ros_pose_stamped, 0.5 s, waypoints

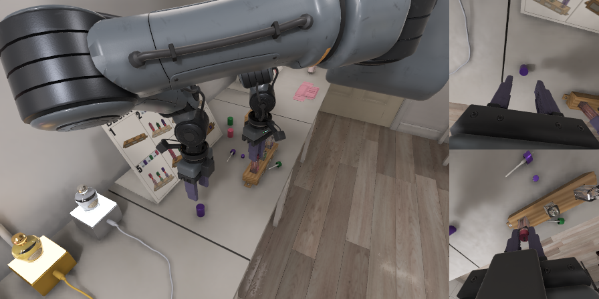R 241 25 902, 0 0 -100, -32 -95 0, 20. L 323 246 913, 0 0 -100, 1 -100 0, 46. Camera 46 624 1440, 35 -68 -64, -89 -46 0
right_pose: {position: {x: 0.2411, y: 0.0247, z: 0.9015}, orientation: {x: 0.986, y: -0.165, z: 0.000, w: 0.001}}
right_gripper: {position: 0.0196}
left_pose: {position: {x: 0.3233, y: 0.2461, z: 0.9133}, orientation: {x: 1.000, y: 0.003, z: 0.000, w: 0.002}}
left_gripper: {position: 0.0456}

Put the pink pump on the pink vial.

right_pose: {position: {x: 0.2411, y: 0.0249, z: 0.9013}, orientation: {x: 0.770, y: -0.638, z: -0.001, w: 0.001}}
right_gripper: {position: 0.0167}
left_pose: {position: {x: 0.3231, y: 0.2462, z: 0.9132}, orientation: {x: 1.000, y: 0.003, z: 0.000, w: 0.002}}
